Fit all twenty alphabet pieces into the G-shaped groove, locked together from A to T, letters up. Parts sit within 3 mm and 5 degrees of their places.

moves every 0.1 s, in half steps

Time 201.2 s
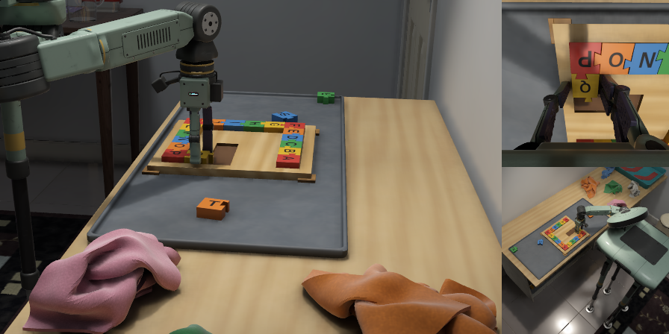C520 R477619601500600500511500599053e411567540

R500482500
R500468500
R500458500
R500454500
R500456500
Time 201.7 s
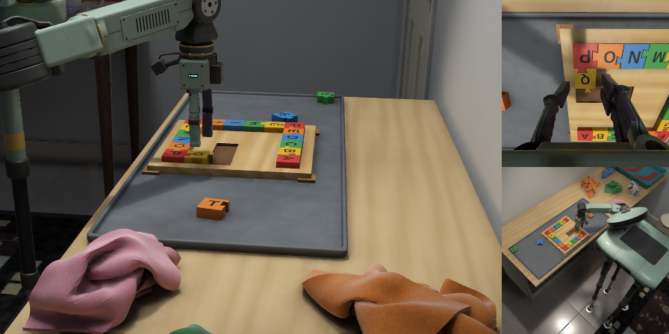C520 R477609601501600500511500599053e411562541

R502464499
R502472499
R500488500
R500496500
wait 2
B500502500
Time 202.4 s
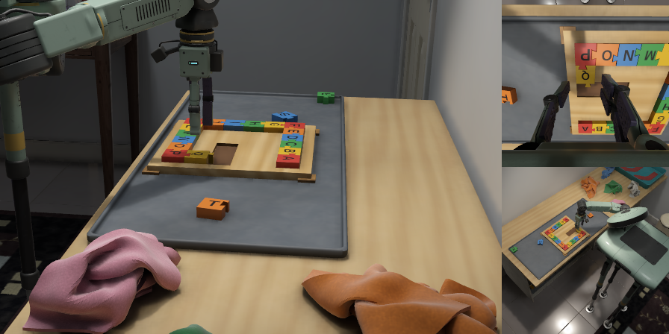C520 R477605601500600500511500599053e411560542

B500508500
B501516500
B501524500
B502532500
B503537500
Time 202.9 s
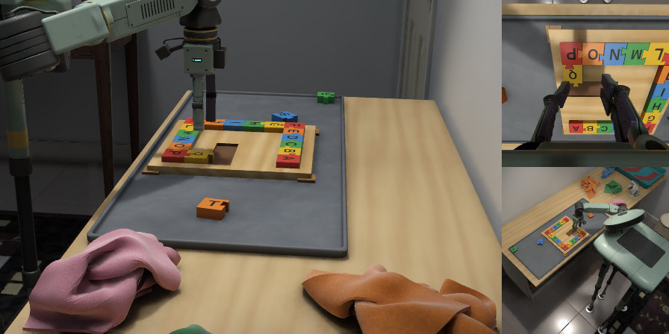C520 R479605610500600500511500599054e413560551

B503539500
B503539499
B502536499
B502532500
B502527500
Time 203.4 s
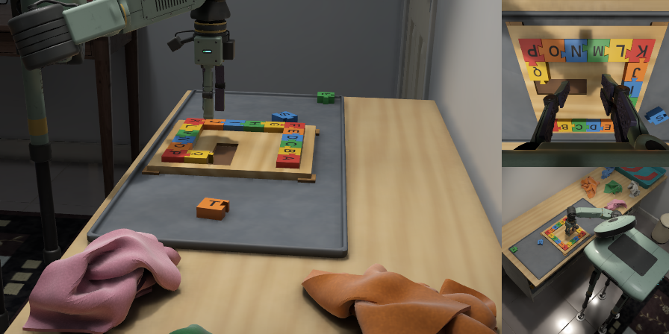C520 R482605629500600500511500599054e416560569

B502520500
B501511500
hold
hold
hold
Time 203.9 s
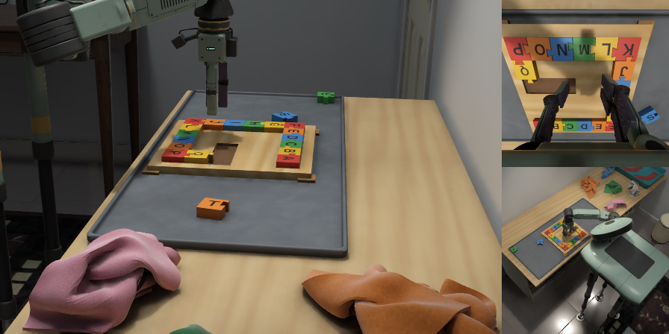C520 R483605634500600500511500599054e417560575

hold
hold
R503500505
R511500514500500500509
R527502537
R543502563
